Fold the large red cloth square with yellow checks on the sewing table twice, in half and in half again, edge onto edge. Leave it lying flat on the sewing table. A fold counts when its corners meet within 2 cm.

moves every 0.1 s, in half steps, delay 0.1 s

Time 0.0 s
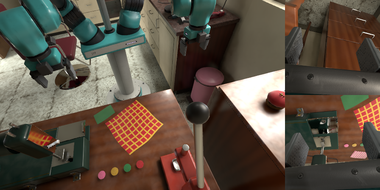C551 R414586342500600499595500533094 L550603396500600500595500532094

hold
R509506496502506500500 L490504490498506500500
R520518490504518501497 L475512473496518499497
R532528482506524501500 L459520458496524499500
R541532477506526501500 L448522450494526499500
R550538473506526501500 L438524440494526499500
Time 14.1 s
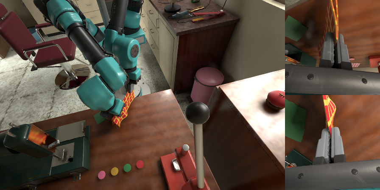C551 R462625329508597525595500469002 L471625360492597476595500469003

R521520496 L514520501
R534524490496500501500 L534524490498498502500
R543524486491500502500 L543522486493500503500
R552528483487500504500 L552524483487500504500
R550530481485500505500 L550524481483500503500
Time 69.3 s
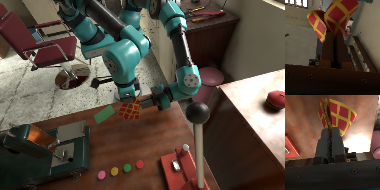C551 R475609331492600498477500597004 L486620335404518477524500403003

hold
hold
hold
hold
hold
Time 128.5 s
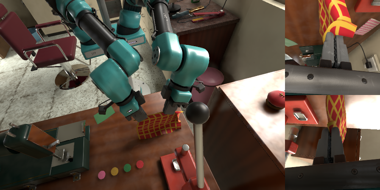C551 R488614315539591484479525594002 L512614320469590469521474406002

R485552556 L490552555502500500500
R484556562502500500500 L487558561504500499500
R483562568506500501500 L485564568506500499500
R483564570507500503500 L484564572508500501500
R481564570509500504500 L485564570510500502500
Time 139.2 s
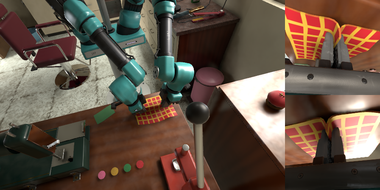C551 R485647342530595507477500597003 L513646349468594488534500406004

R499484514500498500500 L498486512500504500500
R499460528 L497462526500508500500
R498440542 L499440540500510500495
R496436554 L499436551502508500500
R497434560500502500500 L498436557500508500500
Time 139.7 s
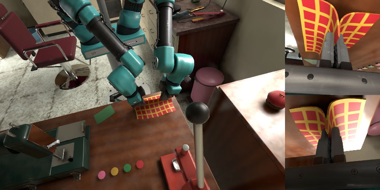C551 R485636351530595507476500597003 L512636358468594490529500404003

R495440558 L498438557500508500500
R497454546500502500500 L498454544502508500500
R498472532502502500500 L499472528502508500500
R500496508508502501500 L500496508506506501500
R504514489512500502500 L502512488511502504500
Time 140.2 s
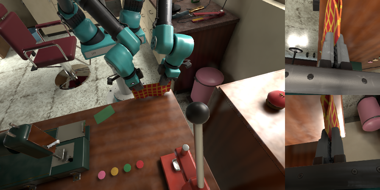C551 R484626361530595508478498598003 L512626367467594494523501403003

R508524469516500503500 L506524469515500505500
R512524457517500505500 L510524457518500503500
R511526451519500506500 L511526453518500503500
R511528451518500503500 L511530451517500505500
R511534451516500503500 L511536451515500505500
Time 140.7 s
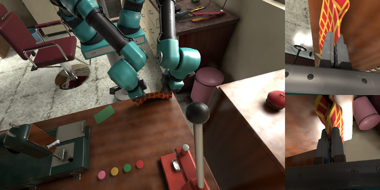C551 R487632350526594523478482596003 L514632356463593509522518404003

R511542451514500503500 L511542453514500503500
R512546457510500502500 L510546459510500502500
R509546465506500501506 L509546463506500501510
R507536475 L505536472502500500506
R505520483500500500518 L501522482500500500517
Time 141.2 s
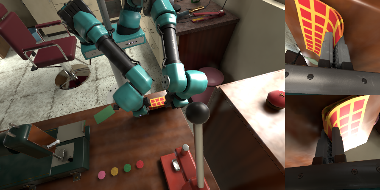C551 R489644340524592531479474594007 L517643346462591516522526406010

R505506487 L502506488
R503498486500500500521 L504498489500500500530
R503494486498500500500 L503492486498500500500
R503490484494500499521 L503490484494500499526
R505484483487500495500 L503484482488500498500
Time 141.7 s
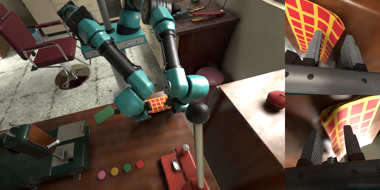C551 R490643336525592529478476595046 L518643342462591514522524405044

R505478483481500494507 L505480483483500495510
R503476486478500496500 L503476486479500494500
R501478492480500496500 L502478490478500496500
R501480494479500494500 L501480492478500496500
R501484494481500494500 L503484494481500494500
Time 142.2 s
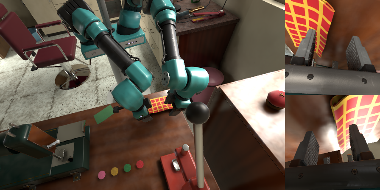C551 R491637333529595512478495597053 L518637339466594497522505403054

R501492496488500498500 L503490496488500498500
R500498500496500499503 L500496498496500499503
L500502500
hold
hold
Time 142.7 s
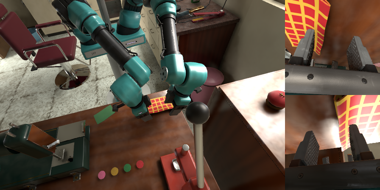C551 R491636332530595507478500597053 L519636338467594493522500403057

hold
hold
hold
hold
R499502508500502500483 L495502507500500502482
R497504516500504500466 L492504513500502502466
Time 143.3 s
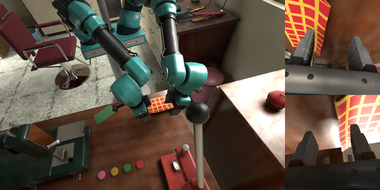C551 R491637333530595507478500598053 L518637339466594493522500402055

R498506522500504498500 L489506516500504502500
R498510524500504498466 L489508516500504502463
R496510520 L492508513
R498512512500502498482 L495512507500502500480
R499520504 L498522502500502500500
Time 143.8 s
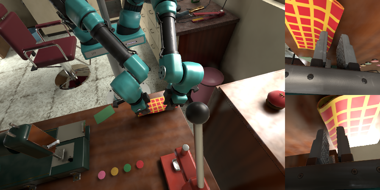C551 R490639338532595506481500598008 L516639342465594493519500402010

R500528498 L500528498
R501530496 L501528496
R501526494 L499524496
R501520494 L501522496
R503514496 L503516494
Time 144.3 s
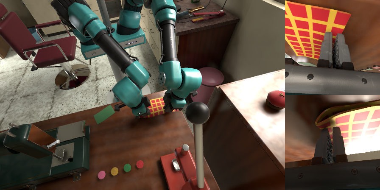C551 R490646337532594506481500598006 L516646342465593494519500402006

R508508500 L507508497
R514504503 L514506503500500500497
R524504504500498500500 L523506506500498500500
R531504506500496500500 L531506510500496500505
R533504506500496500500 L531506510500496500500
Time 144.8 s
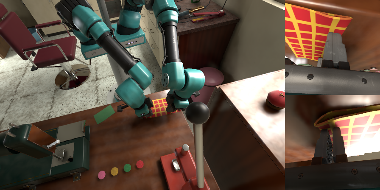C551 R495646337532595506480500598006 L520646342465594493521500402001

R529502506500496500500 L527504509500496500500
R520492504 L515494507
R508478501 L507480503
R502466498 L502466500
R500464500 L500464500
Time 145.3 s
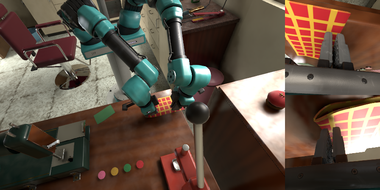C551 R499642338532595507478500598006 L524642343466594492522500403006

R500476500 L500476500
hold
hold
hold
R497500507501500492515 L499492518506490511504
R491500515503500486531 L499484540514482523509
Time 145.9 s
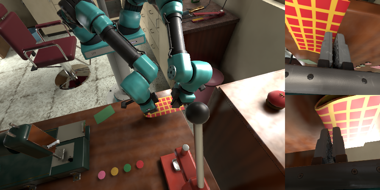C551 R499639338532594507478500598006 L524639344465593492523501403006

R485498517505500485500 L502474557515478527500
R482498519505500485535 L502472565516478525504
R482500519503500482500 L503468570517478528500
R486502518503500482524 L506472568517478528505
R492504511505500487500 L511478563517478528500
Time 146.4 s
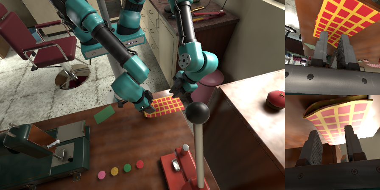C551 R495639343546588510478500598049 L524632360445583496539522411023

R497508506504498491500 L512482555517478528500
R500516502 L516492546515478527500
R500524500500500498500 L519498540515478527504
R500524500 L522504535518478526500
R500520500 L526506533516480525500
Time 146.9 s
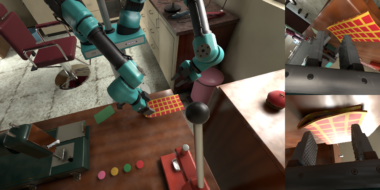C551 R494643344552585512478500598059 L528629373427568493549545425028

R500514500500498500500 L528510534515478527500
R502508500500496500500 L529512530515478527505
R506506503500492500500 L526514525515480527500
R511506506500488500500 L524516523515478527500
R515506509502484500500 L519516518516478525500
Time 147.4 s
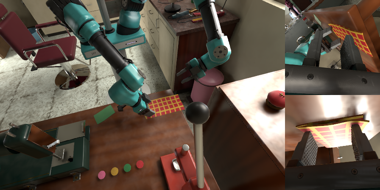C551 R495645344551585513474501597059 L535632381414549486548567443033

R519506510502482500500 L518514514516480525503
R519506510500484500500 L511516504516480525500
R517506509500484500500 L504518499515478527500
R511504508502486500500 L503518493515478527500
R507506505502490500500 L505520487516478525500
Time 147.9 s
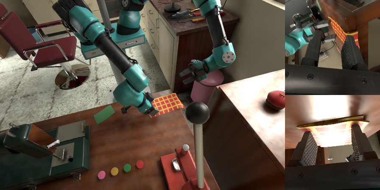C551 R499645346549585521460501592059 L539637382408530474539585464036

R504506503502494500500 L506524481516478525500
L508526477516478525500
L508526477516478525500
L509524475515478527500
L509524475515478527500
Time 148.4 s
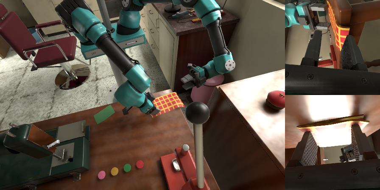C551 R499645346548585523457500590059 L540643377410514458522596484036

L510522478514478525500
L508516481516478525500
L507512485514478523500
L503508493510486514500
hold
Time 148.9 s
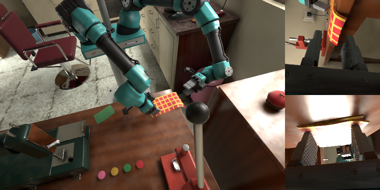C551 R499645346548585523457500590059 L542648372418501442501600500036

L500500500500500502500
hold
hold
L490504490
L479508482500502500500
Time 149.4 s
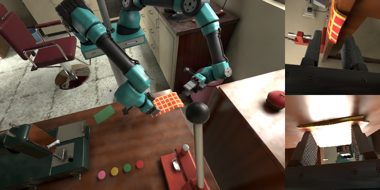C551 R499645346548585523457500590059 L542648371419500442500600500036

L474508477
L474504477500502498500
L470504476
L469502480
L473502483
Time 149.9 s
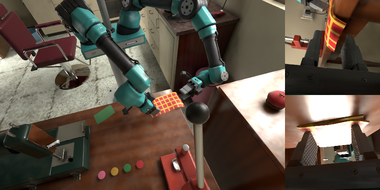C551 R499645346548585523457500590059 L535650365418501443500600500036

L478500486
L489500494
hold
L500500500
hold
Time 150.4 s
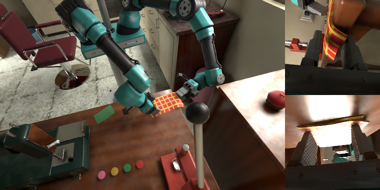C551 R499645346548585523457500590059 L531650363418501443500600500036

hold
L496500497
L494498497500500500491
L494496499
L498494500500500502481
L500494500
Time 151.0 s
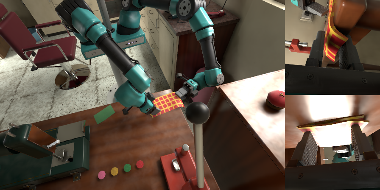C551 R499645346548585523457500590059 L530649363418500443500600500019

L502492500500500500491
L502494500500500500492
L502496500500500500495
L500498500500500500494
L502498500
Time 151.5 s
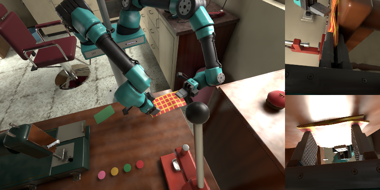C551 R499645346548585523457500590059 L531648363418500443500600500003

hold
hold
hold
L498492500504500489500
L498484500508500477500
L498478498511500472500
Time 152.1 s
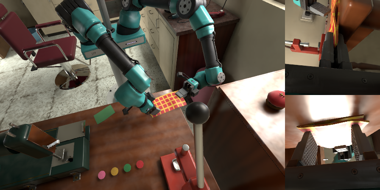C551 R499645346548585523457500590059 L531646363418506443505600502003

L496480497511500472500
L494480497512500470500
L493478497513500466500
L493478497514500466500
L491480496514502466500
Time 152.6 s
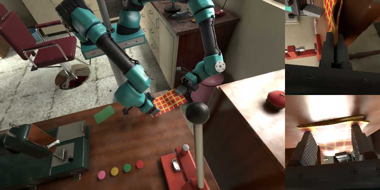C551 R499645346548585523457500590059 L529641362424534445533594513003

L489482496512502468500
L487480495512500468500
L487482495514500468500
L485482493514500466500
L485484493512500468500
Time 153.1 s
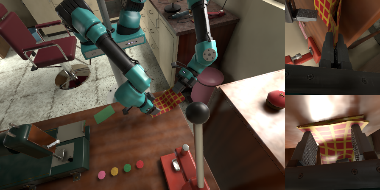C551 R499645346548585523457500590059 L526636361438562451559577523003

L483486493512500468500
L481488492512500468500
L481488492512500468500
R502504502 L481490492513500466500
R502500502500502500500 L479492492512500468500
